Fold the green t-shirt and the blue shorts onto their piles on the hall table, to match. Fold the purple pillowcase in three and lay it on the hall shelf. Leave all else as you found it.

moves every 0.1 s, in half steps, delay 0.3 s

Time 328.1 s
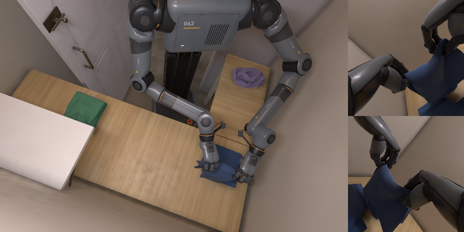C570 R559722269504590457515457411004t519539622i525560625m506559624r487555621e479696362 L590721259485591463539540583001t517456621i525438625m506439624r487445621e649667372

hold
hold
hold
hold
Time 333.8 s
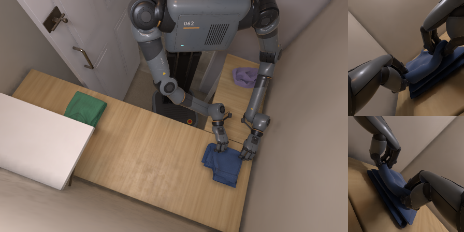C570 R585760295499583445517446418004t519539622i525560625m506559624r487554621e505689355 L616759286481584450536553577001t516456621i525438625m506439624r487445621e637688402

R500508503503500500500t501519493i499485495m500493498 Lt503484494i499515495
R500508506504500502500t500513495i499489496m500495498r500502500 L501508504506500497500t502491496i499512496m500505498r500498500
R498508507507500502500t499501500i500497499m500500499r499506500 L501508507507500496500t501503501i500505499m500501500r500495500
R497506508510500502500t498488501i501506500m500508500r499507499 L503506509507500496500t501516502i500495499m500494500r499492500
R497506511510500502500t498493501i500501500m500502500r499506500 L502506511509500497500t500511502i500499500m500499500r500495500
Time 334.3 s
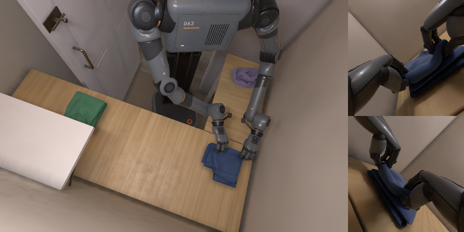C570 R585760295499584446517446417004t518539622i525560625m506559624r487554621e505690355 L616759286482585450536553577001t516456621i525438625m506439624r487445621e637688402

R495506510508500503500t499488501i501507500m500506501r499508500 L501506510510500496500t500515501i501494500m500494500r499492500
R495504510508500503500t499492501i500503500m500501500r500504500e488496487 L503504509509500495500t500505500i500497500m500498500r500496500
R497504511507500502500t500490500i501508499m500507500r499508500 L501504510507500496500t500508500i501491499m500493500r499492500
R497506511506500500500t500499500i500501500m500501500r500502500 L502504511506500497500t500501500i500495500m500498500r500497500
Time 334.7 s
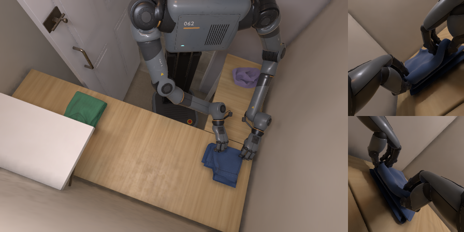C570 R585760297498587451518452414016t517532623i525564625m506564624r486561621e503690354 L617759288484588456537547580016t517468623i525436624m506436624r486438621e640686403

R497502511506500500500t501496500i500505500m500506500r499507500 L504502513t500506500i501491500m500493500r499493500
R498496513t500499500i500502500m500503500r500503500 L504496513503500500500t500503500i500497500m500497500r500497500
R497492514501500501500t500493500i501507500m500508500r499508500 L502490511503500500500t500508500i500495500m500492500r499492500
R495486515t500499500i500501500m500501500r500501500 L502486511t500503500i500501500m500497500r500497500
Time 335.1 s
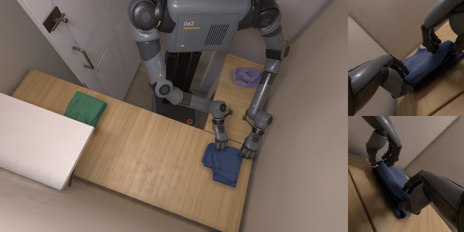C570 R584760300497590456518457412031t516522624i526570624m506569625r485569621e500690353 L618759290487591461538541583030t517476623i526428624m506431624r485430621e643683404

R492482515503500500500t500494500i501506500m500505500r500505500 L501482513501500499500t500506500i500497500m500494500r499494500
R491480514t500498500i500502500m500501500r500501500 L502478514t500503500i500499500m500498500r500498500
R490478512501500501500t500495500i500505500m500505500r500505500 L501478516501500499500t500504500i500497500m500497500r500497500
R486476508501500501500 L501478516503502500500m500498500
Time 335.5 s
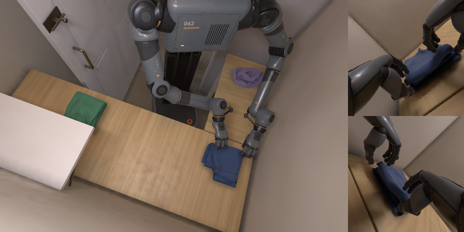C570 R583756303496590457519459411040t517519624i526575625m506575625r485575621e497690352 L618755293487592462539540583042t517482623i526423624m506424624r485423621e646680406

R477474508504500502500e468496486 L499474517504502499500
R464474509507500502500e457494486 L498470518507500496500
R450466511510500502500e441496490 L497464520510500496500
R439460514511502503500e432494492 L495462524510500496500
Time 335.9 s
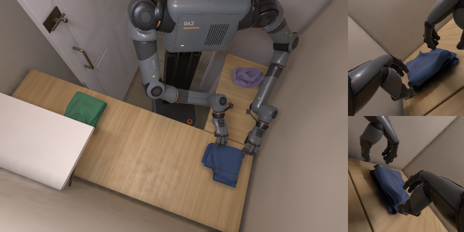C570 R580749306496591460519461410049t517514624i526579625m506579625r485579621e489690350 L619748297488593464539538584049t516486623i527421624m506420624r484420621e652672410

R436460516511502503500e432492495 L494464522510500496500
R439466517511500503500 L495466518510500496500
R454478513508500503500 L495476513509500497500
R470488509506500503500 L497488508506500497500
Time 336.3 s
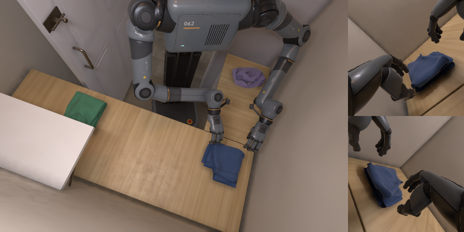C570 R570740308495594466519467408050t517514624i527580625m506580625r484580621e479689349 L618739301491595470540531586050t516486623i527421624m506420624r484420621e657664411

R484498504 L500498506
hold
hold
hold
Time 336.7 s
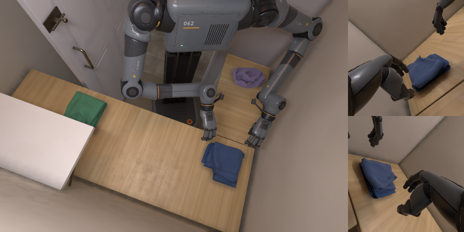C570 R560733312493596472520474406050t517514624i527580625m506580625r484580621e468688349 L617732305493597475541525588050t516486623i527421624m506420624r484420621e662654410

hold
R499508501
R497506503501496499500
R497504506501492499500
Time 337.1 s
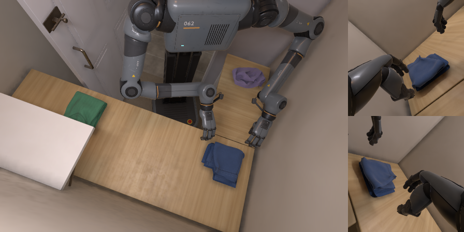C570 R559733312493596472520474406050t517514624i527580625m506580625r484580621e467688349 L618732305493597476541525588050t516486623i527421624m506420624r484420621e662653411

R494502508501488499500
R491500511501484499500
R490498512501480499500 L499508499
R490496515501478499500e462476489
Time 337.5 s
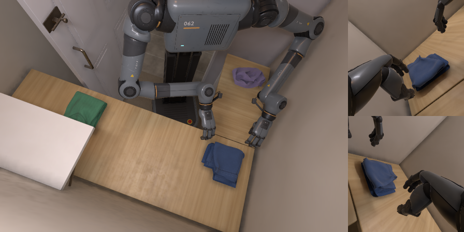C570 R559732313495596473525475407050t517514624i527580625m506580625r484580621e464687349 L618732305493597476541525588050t516486623i527421624m506420624r484420621e662653411

R490496515503476497500e459472486 L500508500
R488494517503472497500
R487492521504470499500
R487492521504470499500
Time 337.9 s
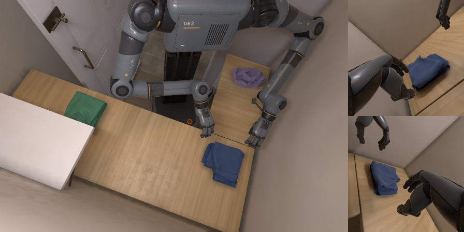C570 R557730316500596473538475411050t517514624i527580625m506580625r484580621e458683347 L618732305493597476541525588050t516486623i527421624m506420624r484420621e662654410

R487492518504468499500
R487494518504468499500
R485494519506466497500e458448490
R485492519506466497500
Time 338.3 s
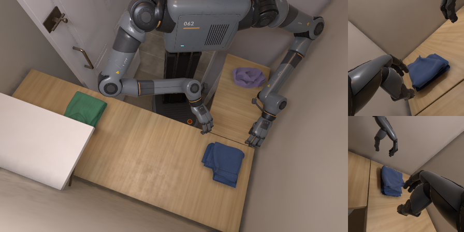C570 R554727320507597477557477421050t517514624i527580625m506580625r484580621e449676346 L618732305493597476541525588050t516486623i527421624m506420624r484420621e662654410

R485490519504466499500
R487492521504468499500
R487492518506468500500
R488492517506468500500
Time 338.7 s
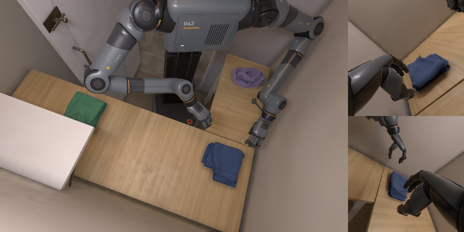C570 R552723325514598483575478438050t517514624i527580625m506580625r484580621e439666344 L618732305493597476541525588050t516486623i527421624m506420624r484420621e662654410

R488492517504470502500
R488494517504474502500
R490496515504476502500
R491496514503476500500
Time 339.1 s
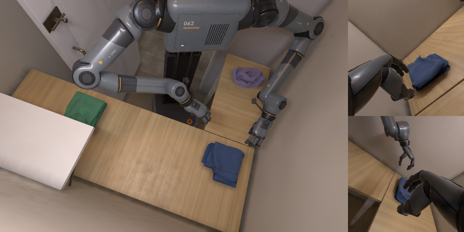C570 R549719330517598490590480460050t517514624i527580625m506580625r484580621e432652342 L618732305493597476541525588050t516486623i527421624m506420624r484420621e662654410

R493498513503480500500
R494500511503484500500
R496500507503486500500
R496504507503490500500
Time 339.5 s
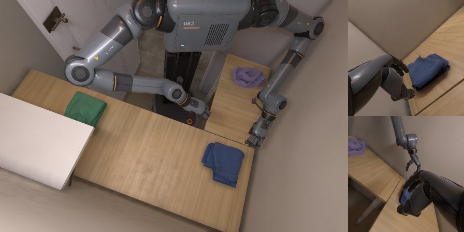C570 R547717333518598495595482476050t517514624i527580625m506580625r484580621e431644340 L618732305493597476541525588050t516486623i527421624m506420624r484420621e662654410

R497506506501494501500
hold
hold
hold
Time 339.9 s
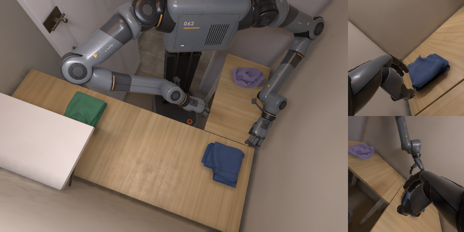C570 R546716334518598498597482483050t517514624i527580625m506580625r484580621e431640339 L618732305493597476541525588050t516486623i527421624m506420624r484420621e662654410

hold
R500504500
R500498500e502484496 Le497498497
R500490500e503476497 L500510500e494496497
R500484500e500474500 L500510500e492496500
R499480501e500472500 Le490496501
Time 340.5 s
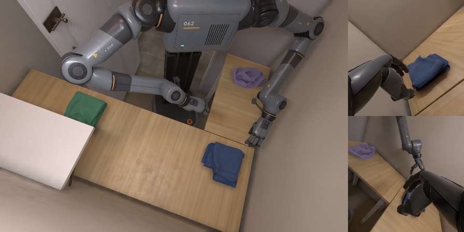C570 R546715335518598498597482484050t517514624i527580625m506580625r484580621e431639338 L618732305493597476541525588050t516486623i527421624m506420624r484420621e662654410

R499476501e500468500 Le489494500
R500472500e500464500 Le486494500
R500470500e500462500 Le484492501
R500470500e500460500 Le483492499
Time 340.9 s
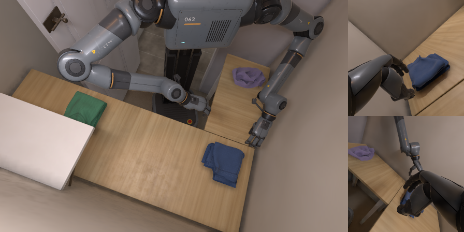C570 R546709335518598498597482484050t517514624i527580625m506580625r484580621e432631338 L618732305493597476541525588050t516486623i527421624m506420624r484420621e660652410

R500470500e500460500 Le483490499
R500470500e500462500 Le484490498
R500472500e500464500 Le484490498
R500476500e500468500 Le486490500
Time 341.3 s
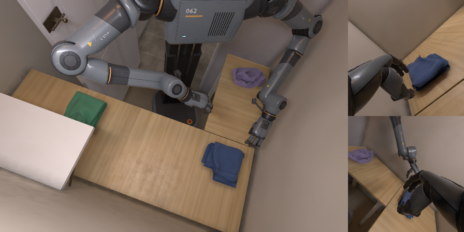C570 R546702335518598498597482484050t517514624i527580625m506580625r484580621e432625338 L618732305493597476541525588050t516486623i527421624m506420624r484420621e657650410

R500482500e500474500 L500506500e489492500
R500488500e500480500 Le492492500
R500494500
R500500500
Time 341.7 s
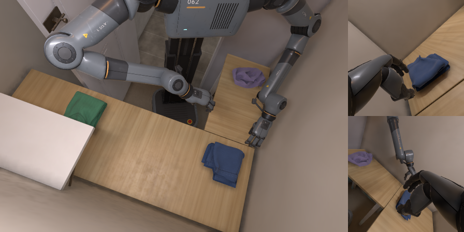C570 R546694335518598498597482484050t517514624i527580625m506580625r484580621e432617338 L618732305493597476541525588050t516486623i527421624m506420624r484420621e654648409

hold
hold
hold
L501508504
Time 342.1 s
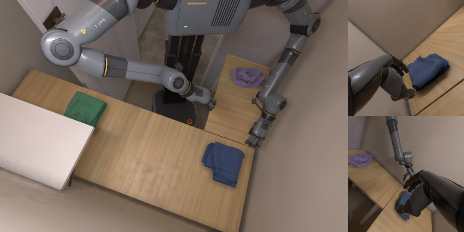C570 R546691335518598498597482484050t517514624i527580625m506580625r484580621e432614338 L618732305493597476541525588050t516486623i527421624m506420624r484420621e652647409

L501508507501500499500
L504508513503498497500
L507508519503496497500t500499500m500501500
L509510524503496497500
L510510529504494496500m500499500r500501500
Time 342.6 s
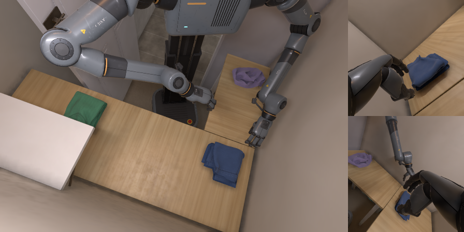C570 R546690335518598498597482484050t517514624i527580625m506580625r484580621e432614338 L618732306494597476541524588050t516486623i527421624m506420624r484420621e653647410

L515510533506494495500i500501500m500501500
L516512537506494495500i500500501m500500501
L516512540507492493500t500495500i500502500m500501500r500501500
L517514544509490495500t500498500m500502500r500502500
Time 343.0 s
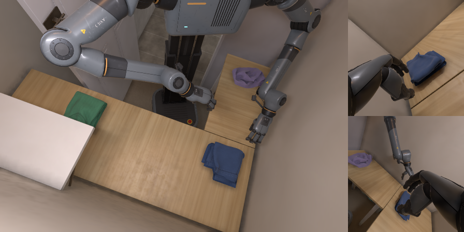C570 R546690334518598498597482484050t517514624i527580625m506580625r484580621e432614338 L620733311497598479538521590049t517486623i527421624m506420624r484420621e653646414

L521514546509490495500t500496500i500503500
L521514552510490493500t501500500i500501500m500502500
L521514554510490493500t500501500r500501500
L521514557510490493500t500501500r500501500
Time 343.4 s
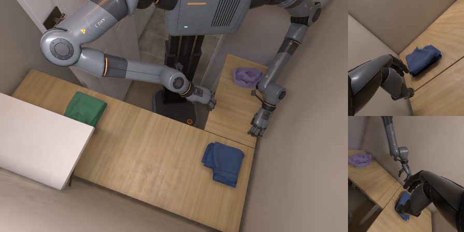C570 R546690334518598498597482484050t517514624i527580625m506580625r484580621e432614338 L624734320502599484533514593045t517483623i526422625m506421625r485422621e653643421

L522516559512490492500t500496500i500503500m500501500r500501500
L525518559512490492500t500498500i500502500m500502500r500502500
L525518559512490492500t500496500i500502500
L525516559512490492500t499500500m500502500r500502500
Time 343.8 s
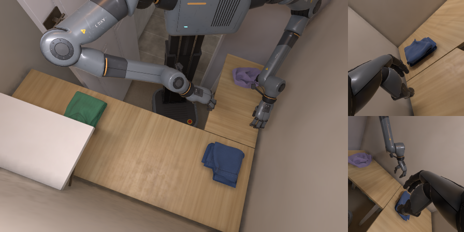C570 R546690335518598498597482484050t517514624i527580625m506580625r484580621e432614338 L630735334509599493526504597043t517483623i526423625m506423625r485423621e652639431

L524518560513490493500t500497500i500502500m500501500
L525518559513490493500t500501500i500501500r500501500
L527516557511490495500t501500500m500501500r500501500
L525516553511490495500t500501500
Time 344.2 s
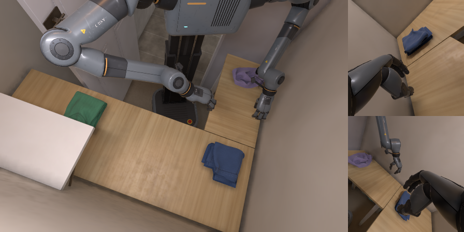C570 R546690335518598498597482484050t517514624i527580625m506580625r484580621e432614338 L635737345515599502519496598038t517480623i526426625m506425625r485425621e651635436

L515514533
hold
hold
hold
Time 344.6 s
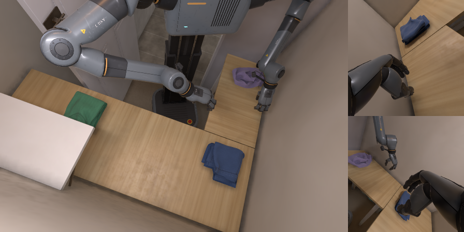C570 R546690335518598498597482484050t517514624i527580625m506580625r484580621e432614338 L640739358518598512511486598037t517480624i526427625m506426624r485426621e651631441

hold
L511510526506496497500t500499500r500501500
L521514549510492496500t500495500i500502500m500501500r500502500
L524514554511490495500t500499500
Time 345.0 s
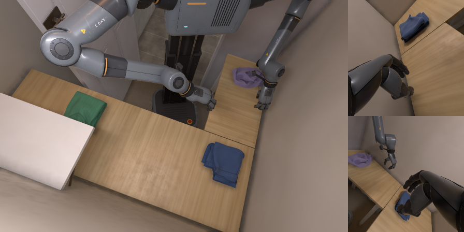C570 R546690334518598498597482484050t517514624i527580625m506580625r484580621e432614338 L641739360519597513510485598037t517480624i526427625m506426624r485426621e651630442

L522514553511492495500t500496500i500503500m500502500
L521514549510492496500t500501500i500501500
L520514544510492496500t499500500r500501500
L517514539509494497500t500501500m500501500
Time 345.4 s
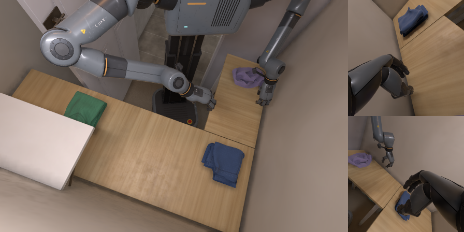C570 R546690335518598498597482484050t517514624i527580625m506580625r484580621e432614338 L645740368520596520505479598033t517477624i526428625m506427624r485428621e650627444

L516514537509494497500m500499500
L516512534509494497500m500501500
L513512532507496499500t500499500m500500501r500501500
L509512524507496499500t500495500i500502500m500501500
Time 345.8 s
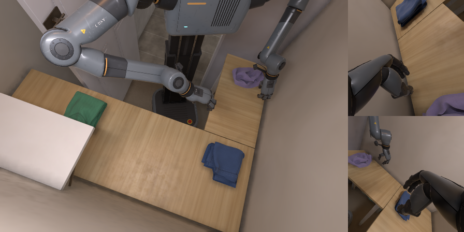C570 R546690334518598498597482484050t517514624i527580625m506580625r484580621e432614338 L649741378521594528499472596032t516477624i526429625m506429624r485429621e650624447

L508510517t500499500i500501500m500501500
L505508511503498500500
L503508509
hold
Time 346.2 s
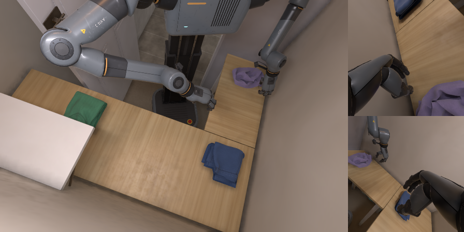C570 R546690335518598498597482484050t517514624i527580625m506580625r484580621e432614338 L652742385521592534495466594030t517476624i526430625m506429625r485430621e650622447

L500508500
hold
hold
L500510503500498500500
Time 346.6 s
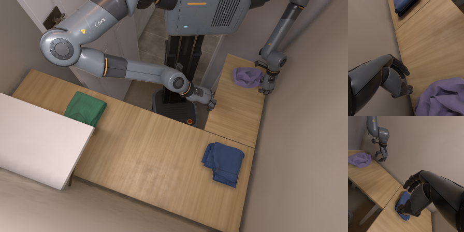C570 R546690335518598498597482484050t517514624i527580625m506580625r484580621e432614338 L653742387521591535494465594030t517476624i526430625m506430625r485430621e650621447

L500510506501494501500
L502510511500490503500
L504512516501486504500
L505514523501482507500
L506516527501480507500t500499500r500501500
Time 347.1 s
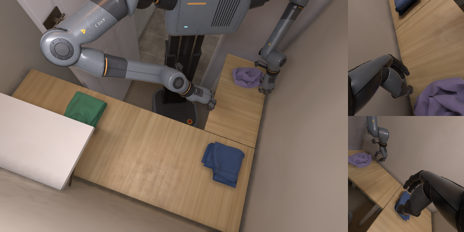C570 R546690334518598498597482484050t517514624i527580625m506580625r484580621e432614338 L653743388519591536491465593030t517476624i526430625m506430625r485430621e650621448

L506518530501476507500i500501500m500501500
L508518531501474510500i500501500
L509518533501474510500
L509518533500474508500t500499500
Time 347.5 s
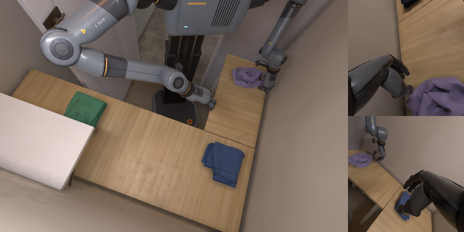C570 R546690335518598498597482484050t517514624i527580625m506580625r484580621e432614338 L654744393509592539480463591029t517476624i526430625m506430625r485430621e649621450

L506520533500472508500m500501500
L506522533498474510500r500501500
L508524531498476510500
L508524529500478508500
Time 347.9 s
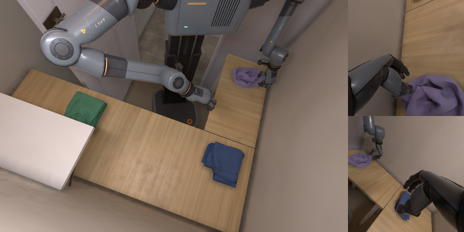C570 R546690335518598498597482484050t517514624i527580625m506580625r484580621e432614338 L656747402492592539463461584027t517475624i526431625m506431625r485431621e646621453

L506522521500480506500
L505522517498484504500i500501500
L504522513498490504500
L503524509500494503500
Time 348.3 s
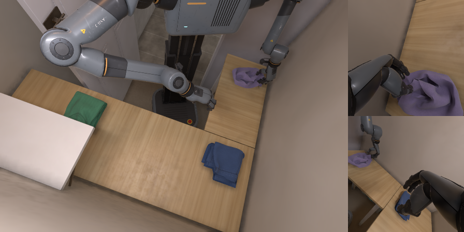C570 R546690335518598498597482484050t517514624i527580625m506580625r484580621e432614338 L657751408480591536451459577027t517475624i526431625m506432625r486432621e644622455

L503526506500496500500
L499530501
L499534499
L499536499
